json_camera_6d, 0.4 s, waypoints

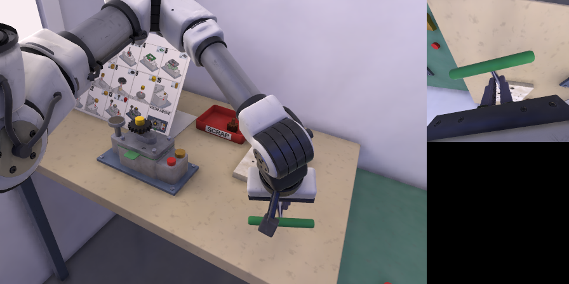R 134 123 581, 18 51 84, -98 0 21, 9. Base. Camera 517, 7 -81 -58
{"arm": {"position": [0.134, 0.123, 0.581], "rotation": [-0.109, 0.861, -0.498, -0.978, -0.002, 0.209], "gripper": 0.009}, "base": [0.000, 0.000, 0.000]}

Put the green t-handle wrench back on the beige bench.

{"arm": {"position": [0.133, 0.148, 0.582], "rotation": [-0.337, 0.909, -0.244, -0.921, -0.265, 0.286], "gripper": 0.000}, "base": [0.000, 0.000, 0.000]}
